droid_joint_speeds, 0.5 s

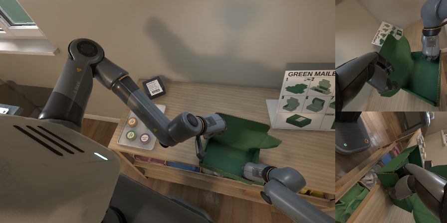R joints 22 79 -72 119 52 -20 -56, 421 -254 812, 49 -14 -86, -16 96 -25, 3, tips 19 40 122, 25 61 122, 6 58 123, -14 43 57. L joints 93 46 -111 134 23 -59 94, 427 -53 1022, 15 6 -99, -78 62 -8, 28, tips 17 -25 124, 26 -69 124, 6 -69 124, -13 -40 66. Torso joints 754. Base. Camera 112 -113 1649, 45 36 -82, 44 -89 -15

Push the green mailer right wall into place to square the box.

[0.00, 0.00, 0.00, 0.00, 0.00, 0.00, 0.00, 1.00, 0.000, 0.000, 0.000, 0.000, 0.000, 0.000, 0.000, 0.000, 0.000, 0.000, 0.000, 0.000, 0.07, -0.24, 0.27, -0.10, 0.34, -0.57, 0.48, 0.70, 0.000, 0.000, 0.000, 0.000, 0.000, 0.000, 0.000, 0.000, 0.000, 0.000, 0.000, 0.000, 0.001, 0.000, 0.000, 0.000]
